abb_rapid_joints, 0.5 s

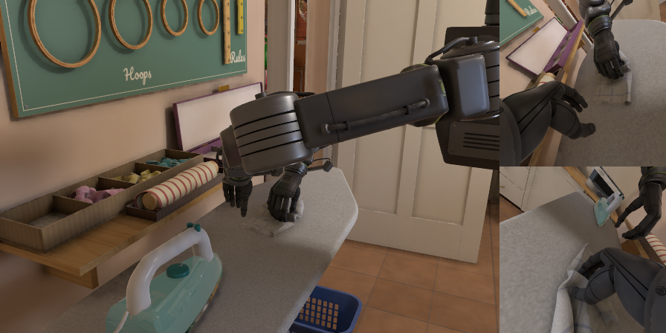R joints 60 36 -89 87 94 -41 -46, 480 -52 891, 1 3 -100, 9 99 3, 24, tips 13 23 103, 17 60 105, 3 60 105, -10 59 102, -23 61 92. L joints 76 48 -101 101 75 -30 2, 519 111 969, 5 -7 -100, -57 82 -9, 30, tips 12 -18 105, 18 -60 105, 3 -61 105, -11 -61 102, -23 -63 92. Torso joints 833. Base. Camera 37 911 1366, 48 -82 -30, -87 -50 0
T_ROB_R: MoveAbsJ [60.4,35.6,-89.4,87.1,94.0,-40.8,-45.8], vmax, fine, tool0;
T_ROB_R: g_MoveTo 24.1;
T_ROB_R: Set_thumb [12.9,23.4,103.3];
T_ROB_R: Set_index [17.4,60.1,105.3];
T_ROB_R: Set_middle [3.3,59.9,105.2];
T_ROB_R: Set_ring [-10.5,59.5,102.3];
T_ROB_R: Set_little [-23.1,61.1,91.8];
T_ROB_L: MoveAbsJ [76.4,48.3,-100.9,101.1,75.2,-29.5,1.5], vmax, fine, tool0;
T_ROB_L: g_MoveTo 29.6;
T_ROB_L: Set_thumb [12.4,-18.3,104.6];
T_ROB_L: Set_index [18.0,-60.2,105.1];
T_ROB_L: Set_middle [3.2,-60.9,105.3];
T_ROB_L: Set_ring [-10.9,-60.6,102.5];
T_ROB_L: Set_little [-22.6,-62.7,91.9];
Set_torso [833.0];
Set_base [0.0,0.0,0.0];

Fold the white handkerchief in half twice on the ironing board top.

T_ROB_R: MoveAbsJ [60.3,36.0,-89.4,87.3,94.1,-40.9,-46.0], vmax, fine, tool0;
T_ROB_R: g_MoveTo 53.3;
T_ROB_R: Set_thumb [12.6,0.0,103.5];
T_ROB_R: Set_index [17.4,64.6,105.3];
T_ROB_R: Set_middle [3.3,65.9,105.2];
T_ROB_R: Set_ring [-10.5,65.6,102.4];
T_ROB_R: Set_little [-23.2,67.1,91.8];
T_ROB_L: MoveAbsJ [76.5,48.2,-100.9,101.1,75.3,-29.6,1.6], vmax, fine, tool0;
T_ROB_L: g_MoveTo 30.1;
T_ROB_L: Set_thumb [12.4,-17.9,104.6];
T_ROB_L: Set_index [18.0,-59.9,105.1];
T_ROB_L: Set_middle [3.2,-60.2,105.2];
T_ROB_L: Set_ring [-10.9,-59.8,102.4];
T_ROB_L: Set_little [-22.6,-62.2,91.9];
